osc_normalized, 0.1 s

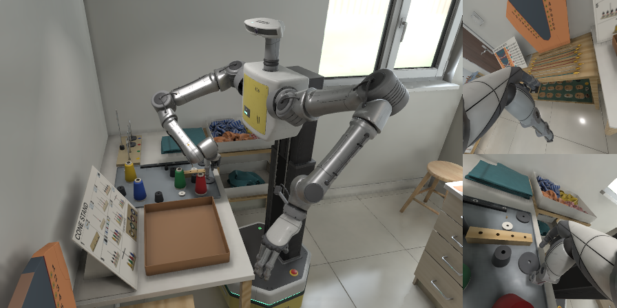R 287 -123 61, 8 -6 -100, -67 -74 0, 41, tips 12 11 134, 16 90 136, 7 47 80, -11 43 71. L 378 619 213, 0 0 -100, -92 -40 0, 104, tips 9 10 133, 25 -112 135, 6 -113 135, -11 -113 131. Base. Camera 784 1188 948, -37 -79 -49, -91 42 2

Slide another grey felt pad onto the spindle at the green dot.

[0.007, -0.011, -0.071, -0.007, -0.007, 0.000, 0.26, -0.001, 0.006, 0.000, 0.000, 0.000, 0.000, 0.000, 0.000, 0.000, 0.000, 0.000, 0.000, 0.000, 0.000, 0.000, 0.000, 0.000, 0.000, -1.00, 0.000, 0.000, 0.000, 0.000, 0.000, 0.000, 0.000, 0.000, 0.000, 0.000, 0.000, 0.000, 0.000, 0.000, 0.000]
